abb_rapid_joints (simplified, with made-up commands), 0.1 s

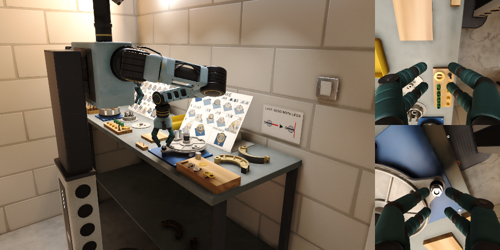R joints 79 24 -113 123 61 -69 -49, 288 -15 72, 5 10 -99, -90 43 0, 23, tips 19 -20 131, 19 20 131, -19 19 131, -19 -19 131. L joints 82 99 -89 140 -95 85 -137, 303 335 200, 0 0 -100, -100 -2 0, 32, tips 19 24 131, 19 -24 131, -19 -24 131, -19 23 131. Torso joints 812. Base. Camera -319 -1090 527, 55 79 -29, 82 -57 0
T_ROB_R: MoveAbsJ [78.7,23.9,-112.6,123.0,61.2,-69.1,-48.5], v10, fine, tool0;
T_ROB_R: g_MoveTo 22.9;
T_ROB_R: Set_thumb [18.6,-19.6,131.3];
T_ROB_R: Set_index [18.6,19.6,130.9];
T_ROB_R: Set_middle [-18.6,19.2,130.8];
T_ROB_R: Set_ring [-18.6,-19.5,130.9];
T_ROB_L: MoveAbsJ [82.1,99.0,-89.2,140.0,-94.7,84.8,-137.4], v10, fine, tool0;
T_ROB_L: g_MoveTo 31.7;
T_ROB_L: Set_thumb [18.9,23.8,131.2];
T_ROB_L: Set_index [18.6,-24.1,131.4];
T_ROB_L: Set_middle [-18.6,-23.6,130.7];
T_ROB_L: Set_ring [-18.6,23.4,131.0];
Set_torso [811.8];
Set_base [0.0,0.0,0.0];

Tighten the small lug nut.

T_ROB_R: MoveAbsJ [83.4,22.3,-116.2,122.5,67.6,-63.7,-85.7], v200, fine, tool0;
T_ROB_R: g_MoveTo 23.5;
T_ROB_R: Set_thumb [18.7,-19.6,131.3];
T_ROB_R: Set_index [18.6,19.4,130.9];
T_ROB_R: Set_middle [-18.6,19.0,130.7];
T_ROB_R: Set_ring [-18.6,-19.2,131.0];
T_ROB_L: Set_thumb [18.4,24.4,131.1];
T_ROB_L: Set_index [18.6,-24.0,131.4];
T_ROB_L: Set_middle [-18.6,-24.2,130.8];
T_ROB_L: Set_ring [-18.6,23.9,131.1];
Set_base [0.2,0.0,0.0];
